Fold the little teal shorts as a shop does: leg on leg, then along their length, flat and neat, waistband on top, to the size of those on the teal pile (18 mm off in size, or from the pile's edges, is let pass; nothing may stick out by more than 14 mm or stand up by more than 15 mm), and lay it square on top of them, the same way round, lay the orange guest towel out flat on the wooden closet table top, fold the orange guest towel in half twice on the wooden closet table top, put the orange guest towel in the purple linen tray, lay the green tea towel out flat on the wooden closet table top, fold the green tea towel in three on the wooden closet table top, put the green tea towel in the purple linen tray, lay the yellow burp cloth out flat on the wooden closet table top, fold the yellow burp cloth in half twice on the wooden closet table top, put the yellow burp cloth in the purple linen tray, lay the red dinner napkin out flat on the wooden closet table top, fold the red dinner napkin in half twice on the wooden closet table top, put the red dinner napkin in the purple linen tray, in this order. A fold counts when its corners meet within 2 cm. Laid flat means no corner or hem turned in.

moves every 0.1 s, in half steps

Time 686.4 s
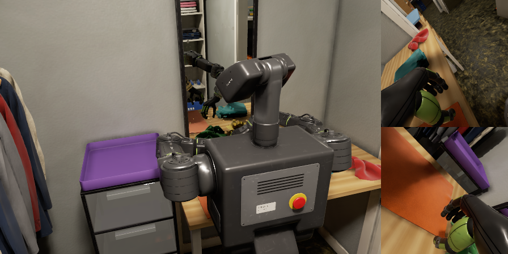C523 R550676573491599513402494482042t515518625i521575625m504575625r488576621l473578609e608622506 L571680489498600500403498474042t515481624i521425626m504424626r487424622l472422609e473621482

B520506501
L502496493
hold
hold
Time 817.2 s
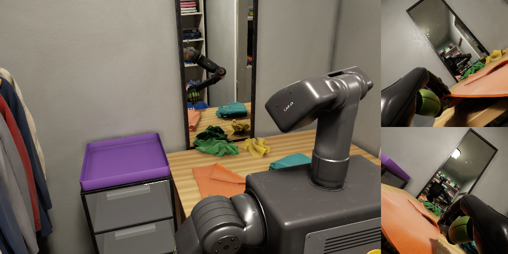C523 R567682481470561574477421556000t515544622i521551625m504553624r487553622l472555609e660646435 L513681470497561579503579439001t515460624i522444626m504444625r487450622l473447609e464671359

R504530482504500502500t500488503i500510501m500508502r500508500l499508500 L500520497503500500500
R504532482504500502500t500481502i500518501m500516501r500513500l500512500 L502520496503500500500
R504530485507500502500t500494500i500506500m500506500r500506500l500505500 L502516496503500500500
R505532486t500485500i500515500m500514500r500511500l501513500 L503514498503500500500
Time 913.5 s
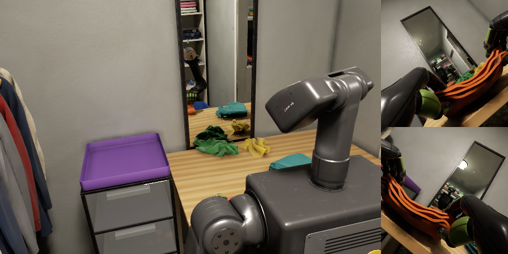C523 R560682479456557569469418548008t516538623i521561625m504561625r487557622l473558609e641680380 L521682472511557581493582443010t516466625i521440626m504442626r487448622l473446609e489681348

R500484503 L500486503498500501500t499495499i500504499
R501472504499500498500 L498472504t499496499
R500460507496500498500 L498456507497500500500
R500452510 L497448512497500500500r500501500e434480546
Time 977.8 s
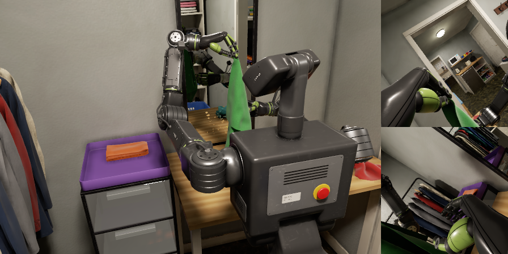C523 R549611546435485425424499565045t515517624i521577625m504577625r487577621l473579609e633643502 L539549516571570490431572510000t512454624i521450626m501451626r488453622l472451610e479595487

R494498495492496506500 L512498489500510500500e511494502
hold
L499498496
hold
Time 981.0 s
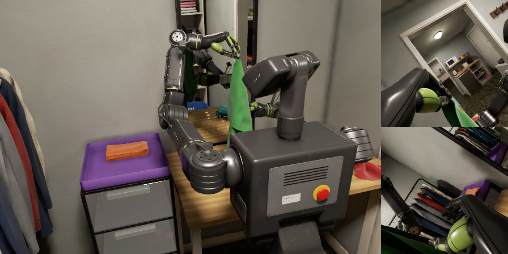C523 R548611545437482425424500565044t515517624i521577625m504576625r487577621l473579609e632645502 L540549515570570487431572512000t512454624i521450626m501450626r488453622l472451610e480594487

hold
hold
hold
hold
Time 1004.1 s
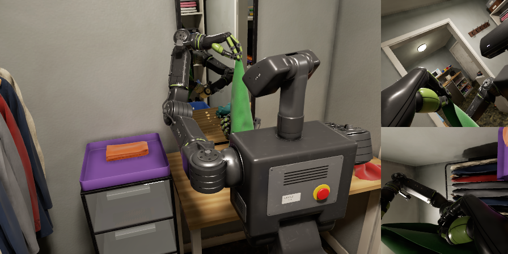C523 R534608513480423440405500531000t515538625i521553626m504553625r487550622l472552610e636632507 L540549507565570470437572529000t512454624i521450626m501450626r488453622l472451610e485592488

Ri500494499m500495500
Rt500507500m500494500
Rt500508497i500495498m500497498
Rt501516495i499492497m500495497
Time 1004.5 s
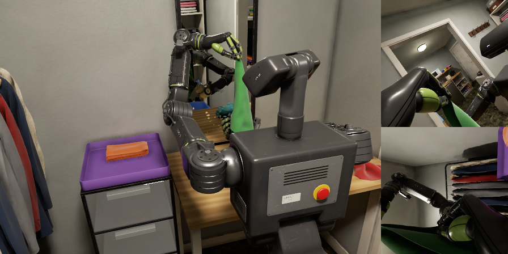C523 R534608513480423440405500531000t515537626i521550626m504550627r487547622l473549610e636632507 L540549507565570470437572529000t512454624i521450626m501450626r488453622l472451610e485592488

Rt502523491i499488495m500494496
Rt502524491
Ri498489496
hold
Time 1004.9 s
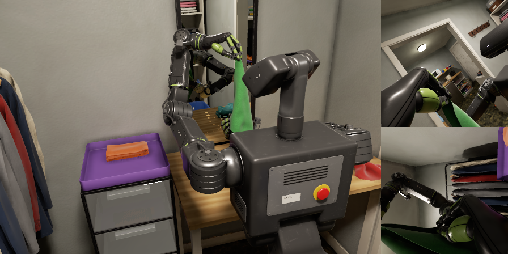C523 R534608513480423440405500531000t515538626i523549625m503550625r487547622l473549610e636632507 L540549507565570470437572529000t512454624i521450626m501450626r488453622l472451610e485592488

hold
hold
hold
hold
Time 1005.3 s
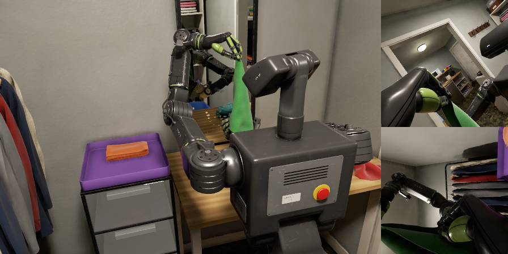C523 R534608513480423439405500531000t514538625i521549625m503550625r487547622l473549610e636632507 L540549507565570470437572529000t512454624i521450626m501450626r488453622l472451610e484592488

hold
hold
hold
hold
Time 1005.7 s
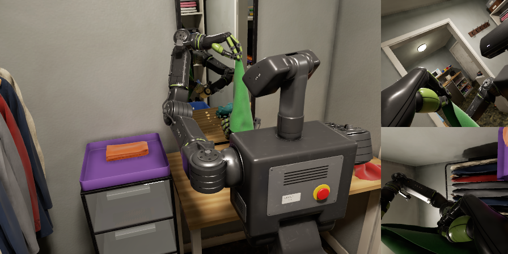C523 R534608513480423439405500531000t514538625i521549625m503550625r487547622l473549610e636632507 L540549507565570470437572529000t512454624i521450626m501450626r488453622l472451610e484592488

R503490508494502499500 L487500502502494499500
R508480521487504499500 L471500508502486499500
R512470533477508499500 L455504516500476500500
R513464542472510498500 L445508520500470500500
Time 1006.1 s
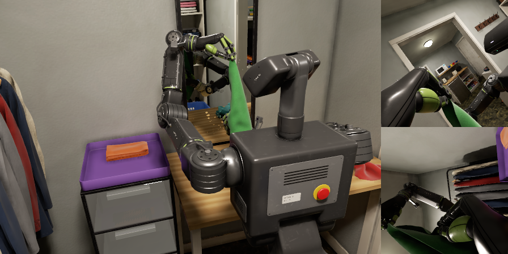C523 R536604519477416450406505535000t514538625i521548625m503550625r487547622l473549610e638631506 L533550510568570479433572521000t512454624i521450626m501450626r488453622l472451610e479593486

R516462545469512498500 L441508521500468500500
R517462544467512499500 L447504522500468500500
R517466540467512499500 L457504519500468500500
R517472537469510498500 L466506518500468500500
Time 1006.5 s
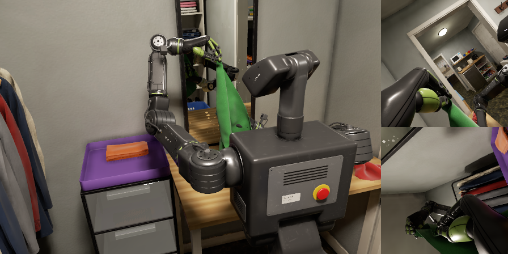C523 R539596530473407473410515541000t514538625i521548625m503550625r487547622l473549610e643631504 L522551516572570495430572504000t512454624i521449626m501450626r488453622l472451610e469597482

R517480530467506499500 L474508519500470500500
R519484526467502502500 L481508521502474499500e470514482
R521488525468496506500 L488508521502478499500
R522488523469494508500 L491508521500480500500
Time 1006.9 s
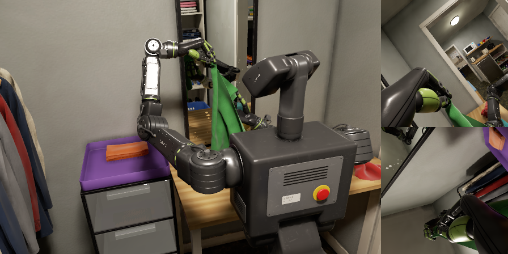C523 R544593537475403496409522536000t514538625i521548625m503550625r487547622l473549610e647633502 L518554521572569509431572492000t512454624i521449626m501450626r488453622l472451610e462600479

R522488523469492508500 L494510522500480500500
R523488525467492509500 L494512522501480502500
R525488524467492509500 L494512522501480502500
R524490519468492506500 L494510522500480500500
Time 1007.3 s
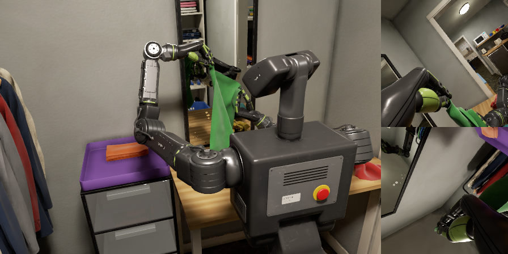C523 R549591544481404519406524525000t514538625i521548625m503550625r487547622l473549610e651633500 L516556527569570519433572482000t512454624i521449626m501450626r488453622l472451610e460602477

R525488517469492508500 L495512521500480500500
R525488517469492508500 L497512520500480500500
R522490516469492508500e518488494 L496512518500480500500
R521490515469492508500 L496512518500480500500
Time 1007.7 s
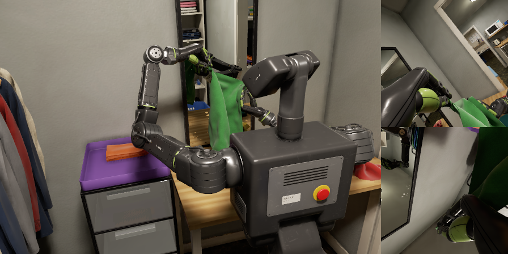C523 R554589549484410540404523513000t514538625i521548625m503550625r487547622l473549610e655632498 L515560532566570529436572472000t512454624i521449626m501450626r488453622l472451610e457605475

R518490511467492509500 L496512515502480499500
R517490510467492509500 L498512511502480499500
R512492506469494508500 L497512510500480500500
R510492503469492508500 L496510508500480500500
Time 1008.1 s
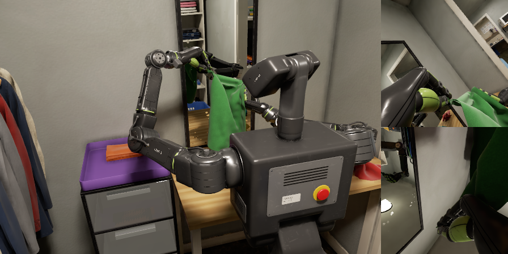C523 R557588552487421560402519503000t514539625i521548625m503550625r487547622l473549610e658630497 L515563536561570538441572463000t512454624i521449626m501450626r488453622l472451610e454608472

R507494500469492508500 L495508506500482500500
R504496499468492511500 L496508505500482500500
R500496497469492512500 L495508504500484500500t507467482
R499496496471492514500 L493508500503488500500
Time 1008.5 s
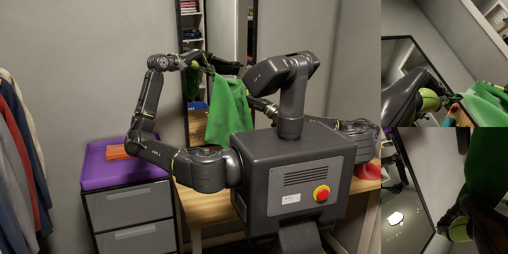C523 R557588552488436576401510493000t514539625i521548625m503549625r487547622l473549610e659626497 L513565538556569546446572456000t512454624i521449626m501450626r488453622l472451610e451610470

R499494496472492516500 L494508499503490500500e487506485
R499494496471492518500 L496508501500488500500
R502494496471492518500 L496508501500488500500
R502496496473492514500 L496510501500490500500
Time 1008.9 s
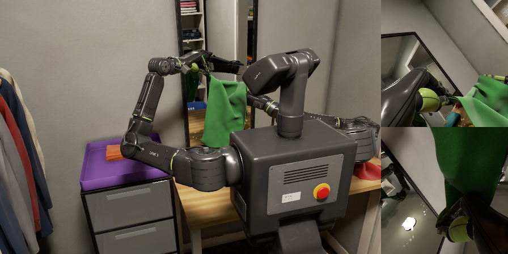C523 R557589553490452587401496487000t514539625i521548625m503549625r487547622l473549610e659624498 L512567539552569551450572452000t512454624i521449626m501450626r488453622l472451610e449611467

R502492496484496509500 L499504498
L500500497500498500500
hold
hold
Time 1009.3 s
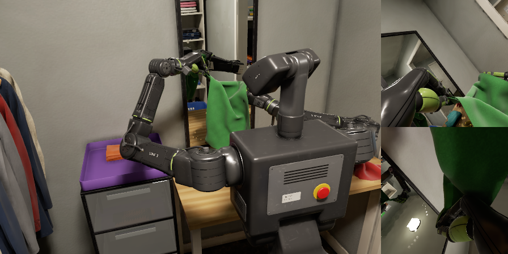C523 R558588552491456589401492486000t514539625i521548625m503549625r487547622l473549610e659623498 L512568539551569551451572451000t512454624i521449626m501450626r488453622l472451610e448612466

hold
hold
R502498499
hold
